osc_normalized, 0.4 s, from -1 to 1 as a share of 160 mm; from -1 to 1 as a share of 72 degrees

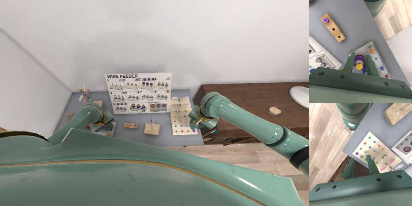R 318 -161 193, 0 0 -100, 42 91 0, 36. L 228 332 99, 0 0 -100, -81 59 0, 31. Base. Head 12 59. Camera 91 14 721, 50 11 -86, 21 -98 0

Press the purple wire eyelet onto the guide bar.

[0.000, 0.000, 0.000, 0.000, 0.000, 0.000, 0.36, 0.247, -0.518, -0.117, -0.001, 0.001, -0.027, 0.43, 0.000, 0.000, 0.000, 0.000, 0.000]
